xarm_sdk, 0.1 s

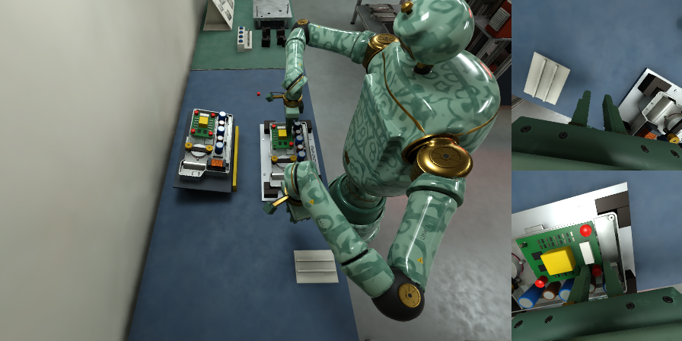R 375 -143 87, -1 0 -100, 1 -100 0, 22. L 404 270 134, 0 0 -100, 26 -96 0, 22. Base. Camera 504 557 819, 1 -55 -84, -100 0 -1
right.set_servo_cartesian([375.4, -143.5, 86.8, -179.8, 0.7, 0.4])
right.set_gripper_position(172)
left.set_servo_cartesian([403.6, 270.1, 134.3, -179.8, -0.1, 15.3])
left.set_gripper_position(168)
base.move(0.0, 0.0, 0.0)

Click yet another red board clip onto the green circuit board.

right.set_servo_cartesian([375.6, -144.4, 95.3, -179.7, 0.6, 0.4])
right.set_gripper_position(223)
left.set_servo_cartesian([403.5, 270.1, 134.3, -179.8, -0.1, 15.3])
base.move(0.1, 0.0, 0.0)
